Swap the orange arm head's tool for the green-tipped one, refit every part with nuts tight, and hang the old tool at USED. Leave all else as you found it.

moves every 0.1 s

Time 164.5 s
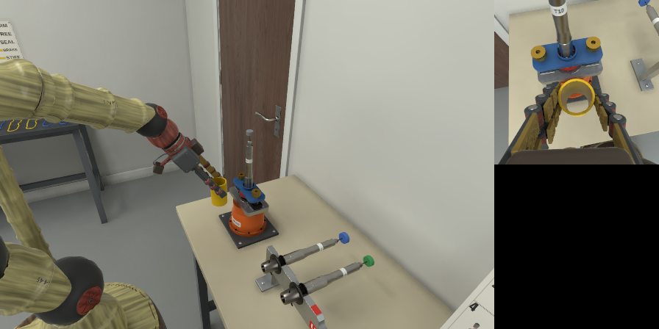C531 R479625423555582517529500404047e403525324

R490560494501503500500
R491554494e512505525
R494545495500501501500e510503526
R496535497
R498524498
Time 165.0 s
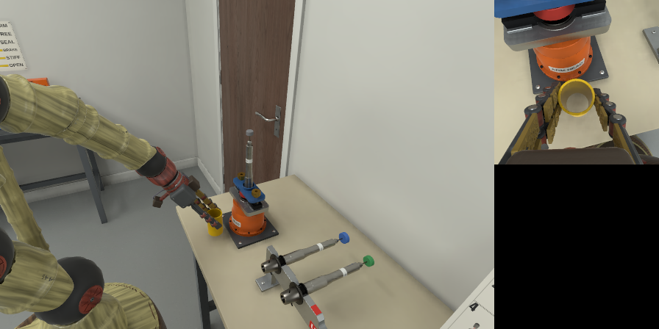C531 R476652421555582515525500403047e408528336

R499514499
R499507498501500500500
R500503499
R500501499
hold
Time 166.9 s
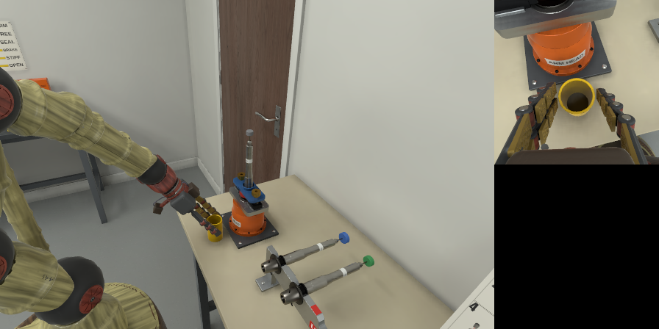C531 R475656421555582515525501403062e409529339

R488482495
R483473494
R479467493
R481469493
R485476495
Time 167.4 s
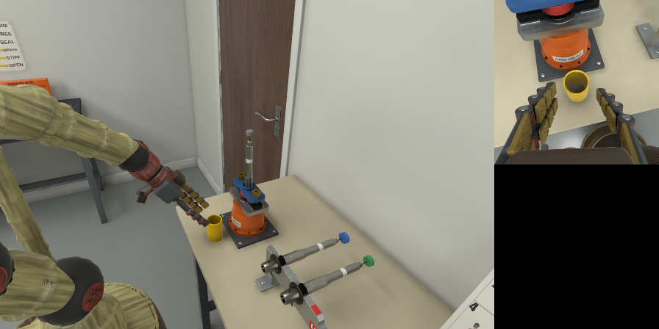C531 R466643418556582516526501403062e406528325

R491486497
hold
hold
hold
hold
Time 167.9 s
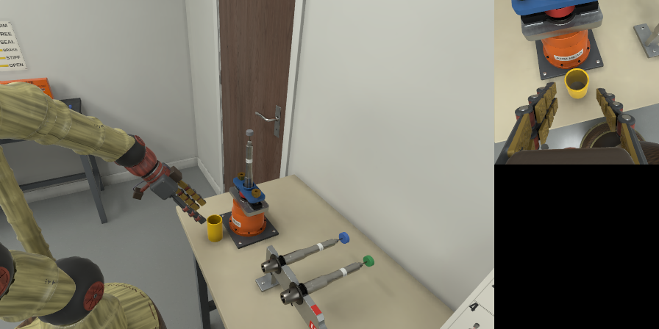C531 R465641418555582515526501403062e406528322

R504495495500501500471
R510492492500500501500
R519486487499500503500
R526481482499500505500
R534477478498501506500
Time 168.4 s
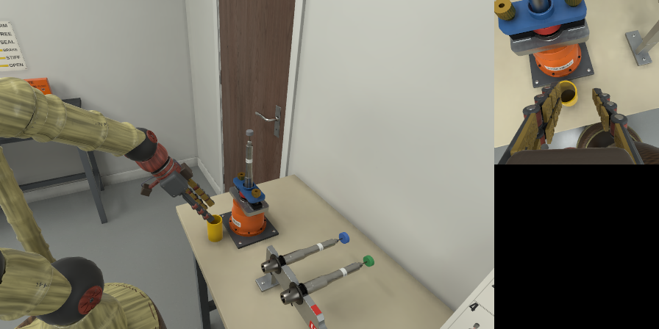C531 R473635412551585514526501403045e401527319

R539474477498501506500
R541472484498500506500
R542472494498500506500
R542472507497501505500
R541473517497501505500
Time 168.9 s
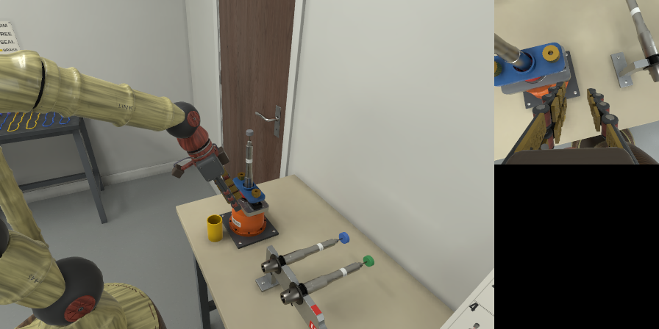C531 R494622409540591512525501403033e398523328

R537477524498500505500
R531482525498500505500
R522493522499500503500
R514503518499500502500
R505512511
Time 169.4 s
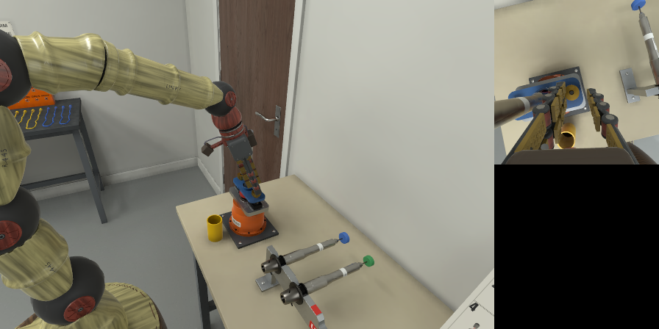C531 R507618421533594509526500403033e413521344

R500514506
R498512502
R499506500
hold
hold
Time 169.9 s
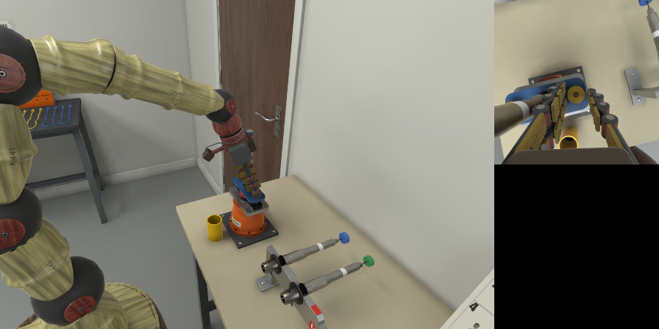C531 R507623422533594509526500403033e415522346

hold
R499499499501500500467
R499500499501499500500
hold
R500499498500496500500
R500498498500488500500
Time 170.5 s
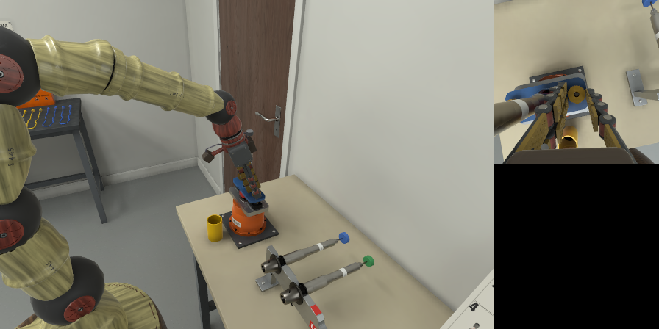C531 R507623422533594511530501405027e415522346

R500498497500480500500
R501498497500470500500
R501498497500464500500
R501498497500461500500
R501498497500460500500
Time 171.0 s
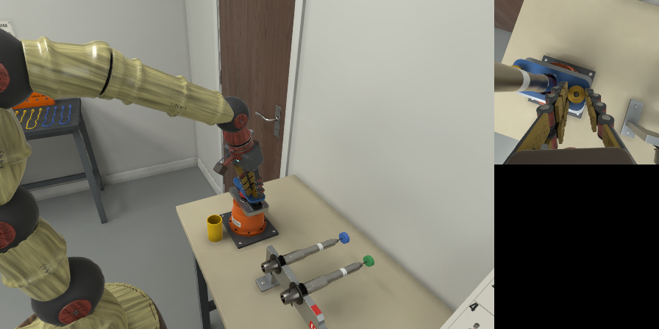C531 R508623421521594528577502437026e414521344

R501498498499459499500
R502498498499457499500
R502498498499455499500
R502498499500452499500
R502498499500451499500
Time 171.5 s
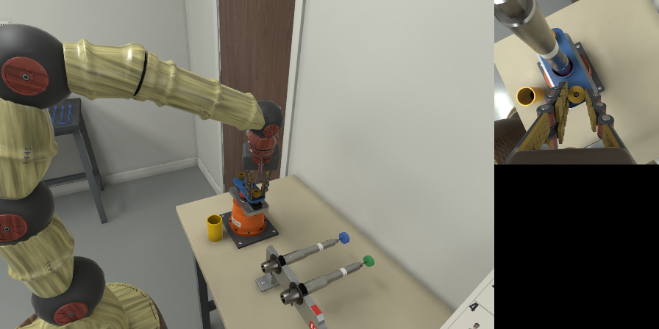C531 R509623421495594535599501512025e424523349

R502498500500450498500
R502498500501450498500
R502498501501450499500
R501498501501451499500
R501498501501451499500
